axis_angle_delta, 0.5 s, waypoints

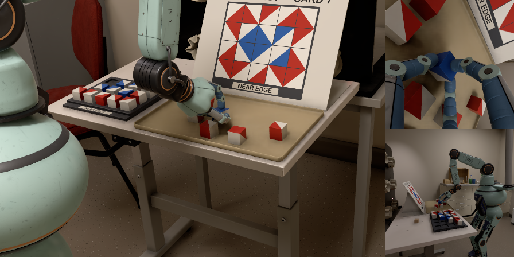R 443 -154 770, 77 -10 -63, 21 -89 40, 24, tips 0 -27 147, 8 5 145, -21 13 147. Base. Camera -538 -780 1312, 72 52 -45, 55 -83 -9

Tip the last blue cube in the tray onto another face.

position: 0.5 -0.5 0.3; rotation: -0.32 0.83 0.45 21.0; gripper: 1.0; thumb: 0.0 0.3 -0.1; index: -0.1 -0.1 0.0; middle: 0.4 -0.5 -0.2
base: -0.1 0.1 0.1
